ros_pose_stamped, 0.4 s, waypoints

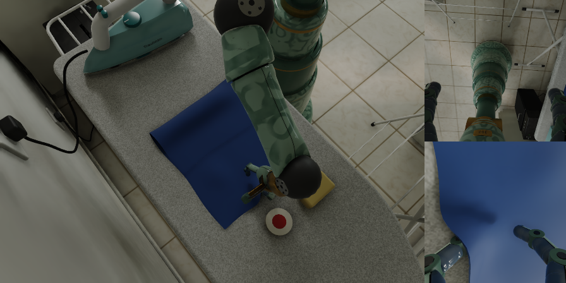R 322 -486 902, -30 -7 -95, -96 2 30, 28, tips 0 -19 96, 0 20 97. L 357 -25 1234, 0 0 -100, 0 -100 0, 83, tips 0 50 96, 0 -49 97. Camera 383 -651 1533, -27 23 -94, 63 77 1
right_pose: {position: {x: 0.3223, y: -0.4857, z: 0.9016}, orientation: {x: 0.695, y: -0.703, z: -0.078, w: 0.133}}
right_gripper: {position: 0.0283}
right_thumb: {thumb_x: 0.0000, thumb_y: -0.0194, thumb_z: 0.0963}
right_index: {index_x: 0.0000, index_y: 0.0199, index_z: 0.0967}
left_pose: {position: {x: 0.3574, y: -0.0254, z: 1.2337}, orientation: {x: -1.000, y: 0.000, z: 0.001, w: 0.001}}
left_gripper: {position: 0.0832}
left_thumb: {thumb_x: 0.0000, thumb_y: 0.0497, thumb_z: 0.0964}
left_index: {index_x: 0.0000, index_y: -0.0493, index_z: 0.0967}

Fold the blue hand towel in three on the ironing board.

right_pose: {position: {x: 0.3293, y: -0.4870, z: 0.9010}, orientation: {x: 0.695, y: -0.703, z: -0.078, w: 0.133}}
right_gripper: {position: 0.0138}
right_thumb: {thumb_x: 0.0000, thumb_y: -0.0113, thumb_z: 0.0963}
right_index: {index_x: 0.0000, index_y: 0.0121, index_z: 0.0967}
left_pose: {position: {x: 0.3573, y: -0.0254, z: 1.2337}, orientation: {x: -1.000, y: 0.000, z: 0.001, w: 0.002}}
